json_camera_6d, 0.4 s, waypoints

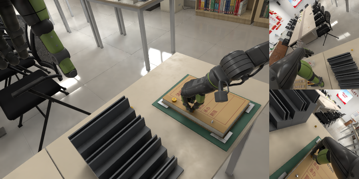R 203 69 653, 16 73 66, -88 -20 43, 0, tips 7 42 123, 20 48 123, 7 44 71, -10 40 63, -21 40 57. L -130 -40 254, 16 73 66, 83 26 -49, 96, tips 15 12 123, 21 -106 124, 4 -106 125, -13 -107 122, -28 -104 102. Camera 567, -16 -73 -66
{"right": {"position": [0.203, 0.069, 0.653], "rotation": [-0.448, 0.653, -0.611, -0.879, -0.197, 0.435], "gripper": 0.000, "thumb": [0.007, 0.042, 0.123], "index": [0.020, 0.048, 0.123], "middle": [0.007, 0.044, 0.071], "ring": [-0.010, 0.040, 0.063], "little": [-0.021, 0.040, 0.057]}, "left": {"position": [-0.130, -0.040, 0.254], "rotation": [0.530, -0.630, 0.568, 0.832, 0.256, -0.492], "gripper": 0.096, "thumb": [0.015, 0.012, 0.123], "index": [0.021, -0.106, 0.124], "middle": [0.004, -0.106, 0.125], "ring": [-0.013, -0.107, 0.122], "little": [-0.028, -0.104, 0.102]}}

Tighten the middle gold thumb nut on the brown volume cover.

{"right": {"position": [0.205, 0.068, 0.660], "rotation": [-0.455, 0.654, -0.604, -0.875, -0.202, 0.441], "gripper": 0.001, "thumb": [0.021, 0.057, 0.115], "index": [0.019, 0.038, 0.117], "middle": [0.007, 0.044, 0.070], "ring": [-0.010, 0.040, 0.063], "little": [-0.020, 0.040, 0.057]}, "left": {"position": [-0.130, -0.041, 0.255], "rotation": [0.530, -0.630, 0.568, 0.832, 0.256, -0.492], "gripper": 0.096, "thumb": [0.015, 0.012, 0.123], "index": [0.021, -0.106, 0.124], "middle": [0.004, -0.106, 0.125], "ring": [-0.013, -0.107, 0.122], "little": [-0.028, -0.104, 0.102]}}
